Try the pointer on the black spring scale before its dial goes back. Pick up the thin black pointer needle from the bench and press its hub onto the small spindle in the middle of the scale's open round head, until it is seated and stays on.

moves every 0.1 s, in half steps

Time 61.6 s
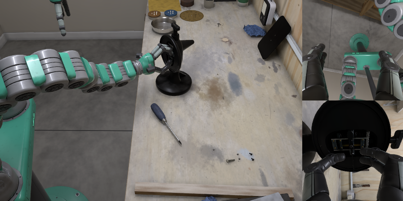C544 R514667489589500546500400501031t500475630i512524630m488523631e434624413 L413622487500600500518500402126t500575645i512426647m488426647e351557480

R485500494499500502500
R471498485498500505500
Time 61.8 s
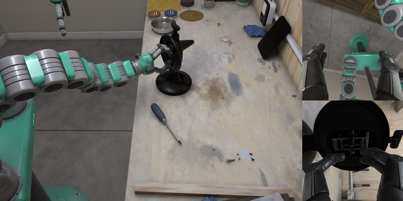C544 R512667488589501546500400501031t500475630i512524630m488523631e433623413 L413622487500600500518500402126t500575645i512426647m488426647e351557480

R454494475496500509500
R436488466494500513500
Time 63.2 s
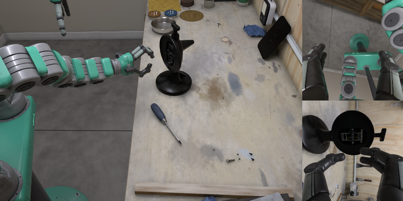C544 R494663479588515546513401507031t500475630i512524630m488523631e421610401 L413622487500600500518500402126t500575645i512426647m488426647e351557480

hold
hold
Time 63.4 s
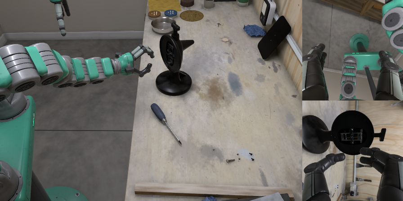C544 R494663479588515546513401507031t500475630i512524630m488523631e421609401 L413622487500600500518500402126t500575645i512426647m488426647e351557480

hold
hold
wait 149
done
